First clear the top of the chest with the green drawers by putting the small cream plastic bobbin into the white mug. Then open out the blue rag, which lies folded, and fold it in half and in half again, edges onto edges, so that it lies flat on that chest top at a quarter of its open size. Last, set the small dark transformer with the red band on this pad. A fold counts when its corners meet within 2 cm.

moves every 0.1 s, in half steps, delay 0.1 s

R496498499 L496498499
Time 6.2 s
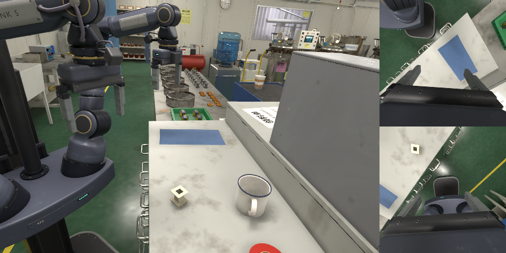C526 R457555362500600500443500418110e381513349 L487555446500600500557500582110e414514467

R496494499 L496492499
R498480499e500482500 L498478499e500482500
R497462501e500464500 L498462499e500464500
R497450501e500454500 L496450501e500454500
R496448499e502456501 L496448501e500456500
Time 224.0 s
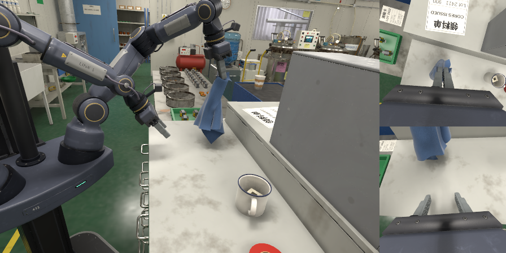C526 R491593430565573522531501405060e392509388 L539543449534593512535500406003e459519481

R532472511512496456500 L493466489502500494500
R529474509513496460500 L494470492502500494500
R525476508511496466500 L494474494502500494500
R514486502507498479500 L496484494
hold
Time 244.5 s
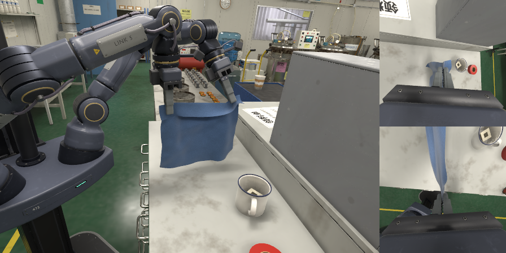C526 R494560393506600502534500406003e425529357 L543555411546583470507463407003e456516479

R492510510 L494518511
R490520524501500498500 L491536522
R486524537 L488540536
R483520545 L488532544
R483516553 L484524554
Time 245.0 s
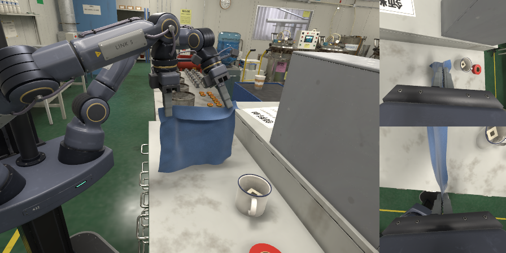C526 R492565400507600502534499406003e425529357 L541563418546584470507463407003e451516483

R483514560502500501500e508512528 L483518560
R481512563e505514531 L484516562
R481514563 L484518562501498503500
R482516561 L484520562503496503500
R482520561 L484522562505494504500
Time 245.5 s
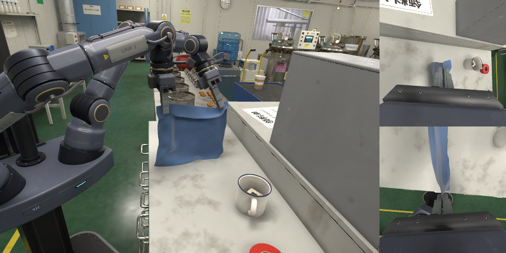C526 R488569416506600502534500406003e427531366 L537568434545584471509464407003e442516489

R483524560 L484526560505494504500
R483528560 L484530560506494506500
R484532556 L485532558508494507500
R483534553 L484534554508496507500
R481534553 L483534553508496507500
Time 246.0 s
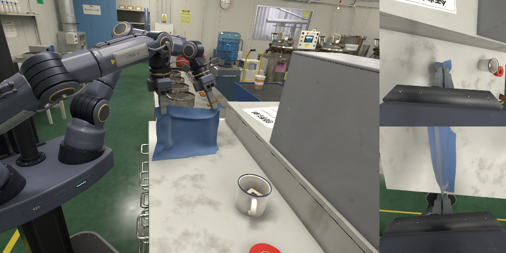C526 R485577431506600502534500406003e427534374 L534576449542588478515469406003e438518493

R480534554 L483536553509494505500
R482536555 L483536553509494505500
R482538555 L484536556508496507500
R483534553 L484534554508496507500
R481534553 L483534551509494505500
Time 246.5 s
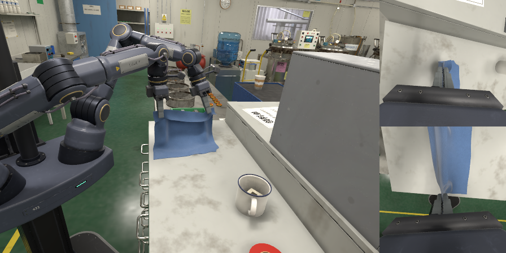C526 R481586445506600502534500406003e427539384 L530586463537592486521477405003e435519496

R483530547 L483530545509494505500
R485526539 L486524537507496504500
R490516524 L493514521
L496504507502500501500
R496498499
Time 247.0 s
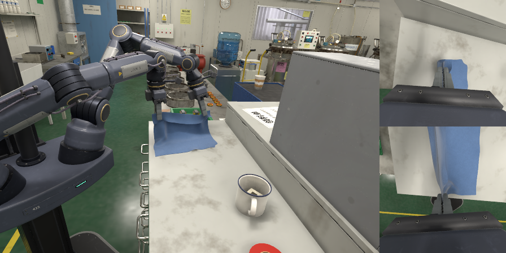C526 R479592453507600502534500406003e426542390 L527592471534594491524482405003e434520497

hold
hold
hold
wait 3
R501484484 L503482484497500501500
R507468466e505492478 L509464467496502501500
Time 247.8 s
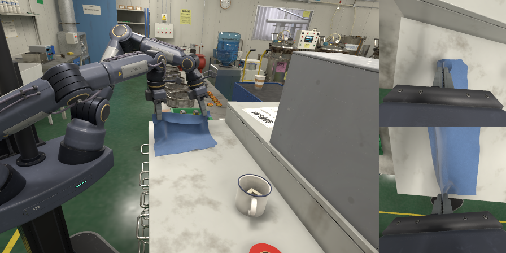C526 R479591452506600502534500406003e426542389 L528591470534594491524482405003e434519496

R510458457 L512456458496504501500
R511458455 L510454457494504500500
R511458455 L512452458494504500500
R511458455 L511454459493502502500
R507464460 L509458461493502502500
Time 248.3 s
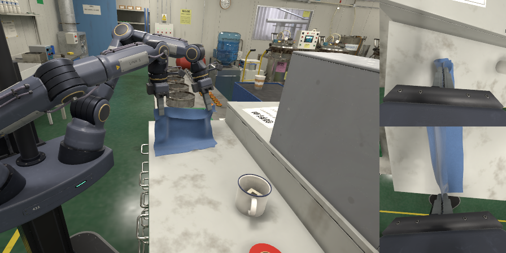C526 R483580441506600503534500406003e427538382 L531579459532593485521477405003e439518493

R506468464 L507462465493504502500
R504472468 L506464468496504501500
R506472468 L508464469496504501500
R506474468 L506464468494504500500
R504474468 L506464470494504500500
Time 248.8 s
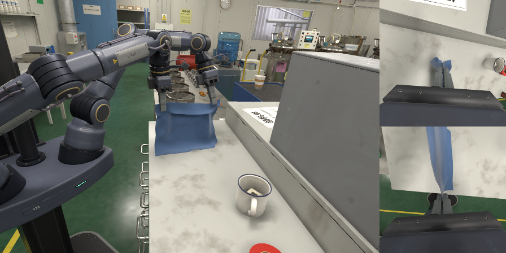C526 R485573432506600503534500406003e426535378 L534570450530593478518472406003e443518491

R504476470 L505466472496502501500
R502478473 L504470474496502501500
R501486484 L501482484
L498492493
hold
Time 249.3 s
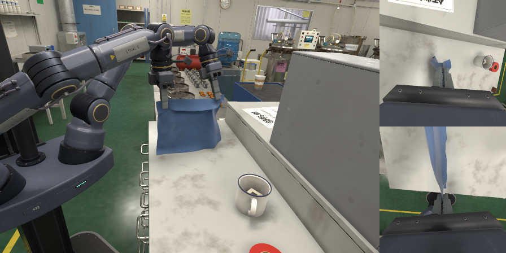C526 R487569427506600503534500406003e426533377 L536564445529592475517470406003e446518490

hold
hold
hold
hold
hold
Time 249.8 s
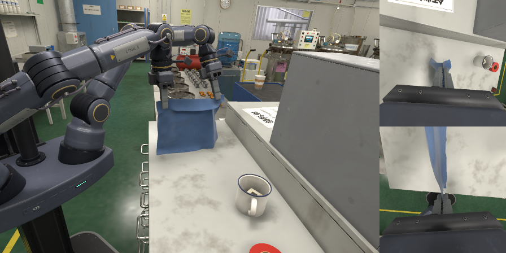C526 R487569427506600503534500406003e426533377 L536564445529592475517469406003e446518490

hold
hold
hold
hold
hold
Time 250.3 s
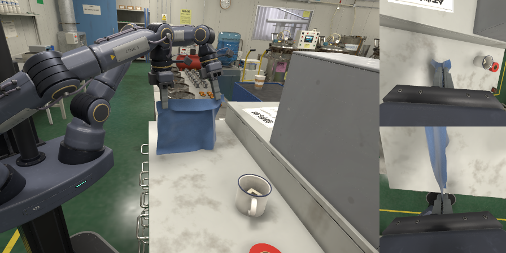C526 R487569427506600503534500406003e426533377 L536564445529592475517469406003e446518490

hold
hold
hold
hold
hold
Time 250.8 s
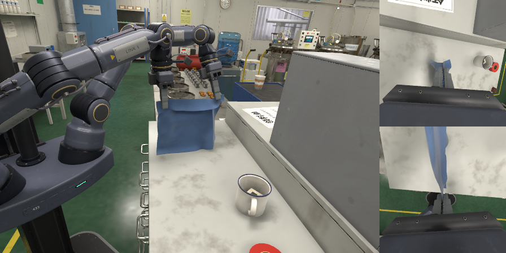C526 R487569427506600503534500406003e426533377 L536564445529592475517469406003e446518490

hold
hold
hold
hold
hold
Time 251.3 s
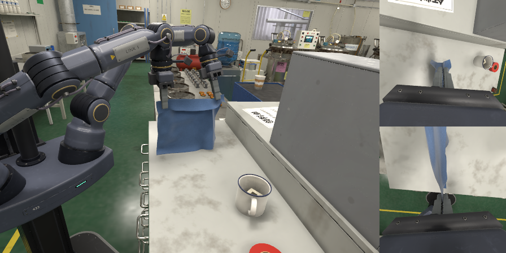C526 R487569427506600503534500406003e426533377 L536564445529592475517469406003e446518490

hold
hold
hold
hold
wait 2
L498498499497504510500
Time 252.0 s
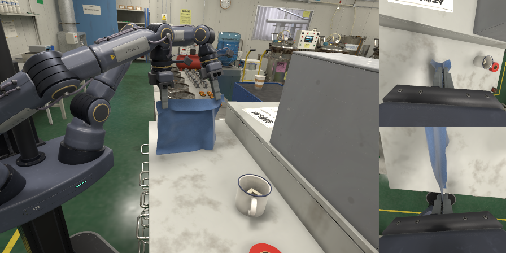C526 R487569427506600503534500406003e426533377 L536564445529592475517469406003e446518490

L498496499496506518500
L498496499496508524500
L496496501496508524500
R494496498 L496496501496508526500
L496494501496508526500
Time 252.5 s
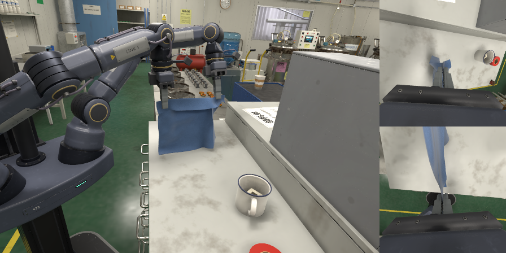C526 R487569427506600503534500406003e426534377 L536564445513595471517469406003e456523489

L496494499496510526500
L496496499496508524500
L498496499495508522500
L497496501496506518500
L496496501499504510500
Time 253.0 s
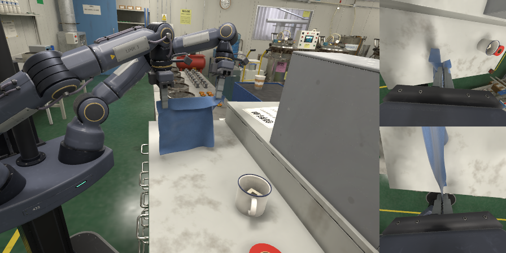C526 R487569427506600503534500406003e426533376 L536563445490594467517469407003e469531484

hold
hold
R496498499499500497500
L498498499
hold
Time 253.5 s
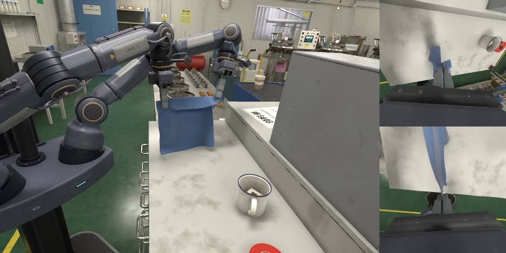C526 R487569427507600502534499406003e426533376 L535563445485593466517469406003e472532482

hold
hold
hold
hold
hold
hold
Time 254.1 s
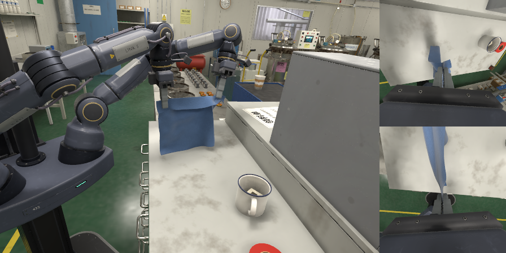C526 R487569427507600502534499406003e426533376 L536563445485593466517469406003e472533482

hold
hold
hold
L496498501503506490500
L496500501507510479500
L496498501509514471500
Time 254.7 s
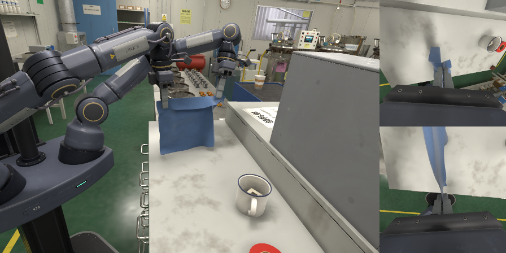C526 R487569427507600502534499406003e426533376 L536563445488594468513470406003e471532482

L496498501510516470500
R496498499502500501500 L496498499510516470500
L498498499510516470500e458480518
L498496499511516468500
L496496499509518467500
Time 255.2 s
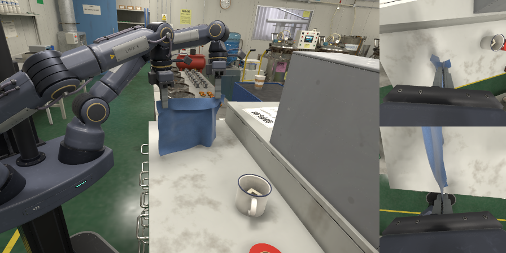C526 R487569427507600503534500406003e426533376 L536563445513597478490479403003e457524488

L496496501510516470500
L497496501510516470500
L498494499510516470500e457488515
L496496499510516470500e465502524
L496496499509514473500e476512528
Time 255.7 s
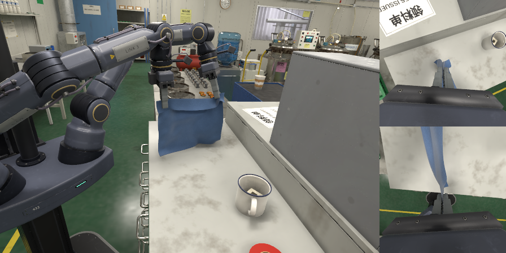C526 R487569427507600503534500406003e426533376 L535563445536592483471494404003e446519491

L496496499507510479500
L498496499502506488500
R496498499
L498498499501500498500
hold
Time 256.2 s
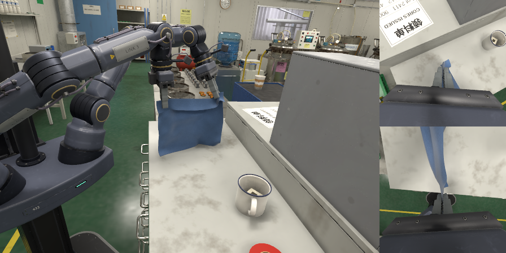C526 R487569427507600503535500406003e426533377 L535562445544588484466500406003e443521494

hold
hold
L497498501
hold
hold
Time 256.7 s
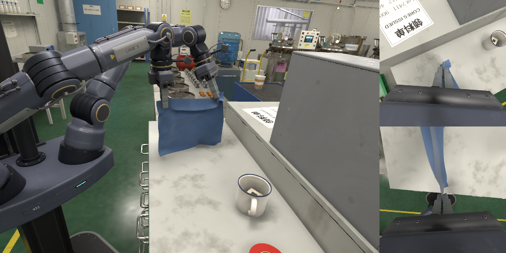C526 R487569427507600503535500406003e426533377 L535562445544588484466500406003e443520494

hold
hold
hold
hold
hold
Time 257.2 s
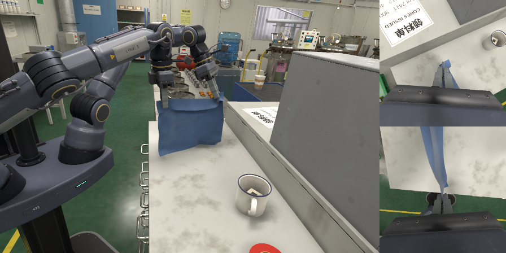C526 R487569427507600503535500406003e426533377 L535562445544588484466500406003e443521494

hold
hold
R492502512499500502500 L494506513
R490504524 L490516524500500500500e498526527
R487506534 L488520536e500540540
R488506538499502497500 L487520540500498500500e501546540
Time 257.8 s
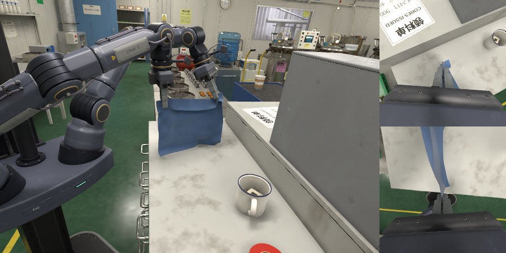C526 R486569431506600503535500406003e425535382 L534565448544588484466500406003e442525499

R487508540 L488520542502496501500e500546540
R486510544501500498500 L487520546e498548537
R488510544 L488518544501496503500e497546535
R488508538501500496500 L489516541e494534525
R490506524 L492508525e495518515
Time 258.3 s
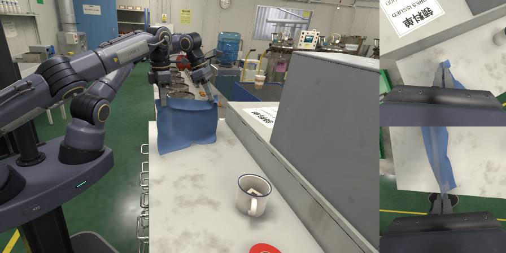C526 R484572442507600503534500406003e423539392 L532570459543589485469499405003e441536508

L495502509
hold
hold
hold
hold
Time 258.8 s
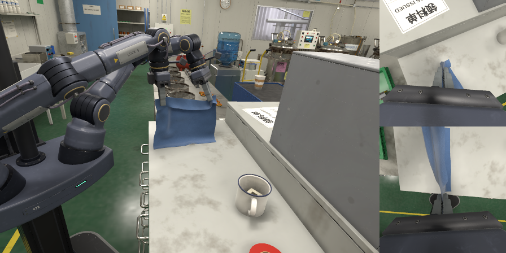C526 R483573444508600503534500406003e423539392 L531571461543589486469499405003e440536508

hold
hold
R496500501 L497500503500498500500
R492508516 L494512519499490502500
R488520536 L490524537499482504500
R484530548501500498500 L489532547496476505500
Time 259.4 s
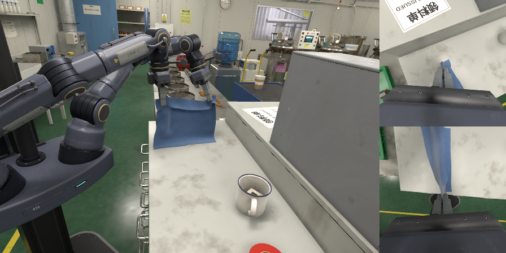C526 R483574446508600503534500406003e422541396 L531573464542590487474499403003e438537509

R484532548501500496500 L488534549496474507500
R486534544 L489538545493472508500
R486538544 L488540542493472508500
R486542544 L488544542492472510500
R487542540e482546549 L489544541492472510500
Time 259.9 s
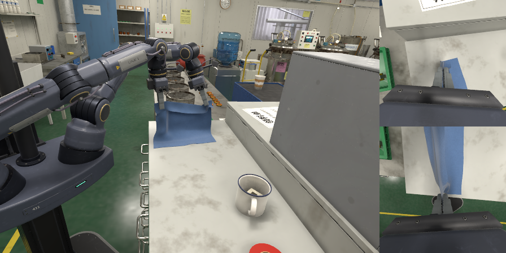C526 R480584458509600503534500406003e420548406 L528583476538592492498492400003e434538512

R487540534e484540537 L491542535491474510500
R487536525 L491534529493478508500
R491520514 L492520516496486505500
R492506504
R494500498
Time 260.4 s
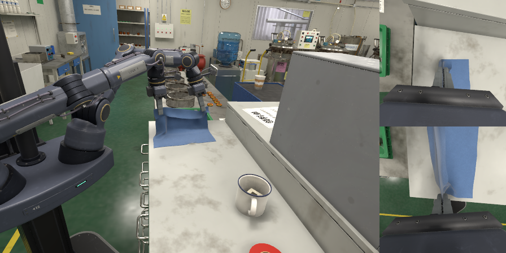C526 R478592466510599504534500406003e417554412 L526592484532594493518487402003e433540513

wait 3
L499498497
R497500495
hold
hold
L498498499
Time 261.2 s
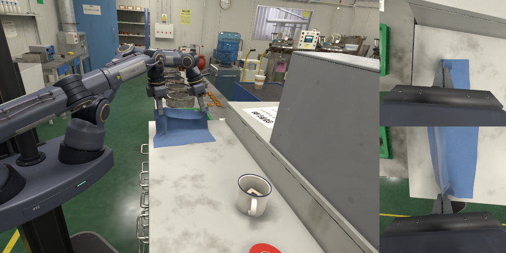C526 R479592466509599504534500406003e418555412 L526592483532594493517487402003e433540513

hold
R496508494498500499500e510490482 L499508496500496500500
R497526491494500498500e521484461 L499526491501492503500
R497540484493502496500e528480452 L497540484503488505500
R495544482495500496500 L498546480504488506500
R495542475494500498500 L498542474503488505500
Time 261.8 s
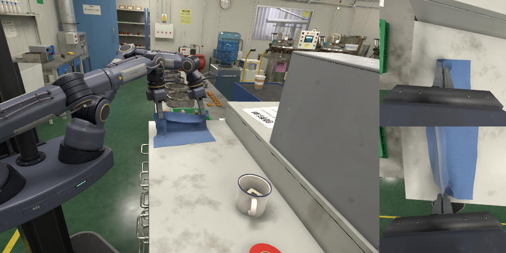C526 R479598464512599500534496406003e423550402 L527598481530595496524488404003e436540512

R498538468492500498500 L500536468500490506500
R500532462489500496500 L504530463494490504500
R504524457479500493500 L505524458489492503500
R505520459477500493500 L504520461485494501500
R502518469482500492500 L504518468487496502500
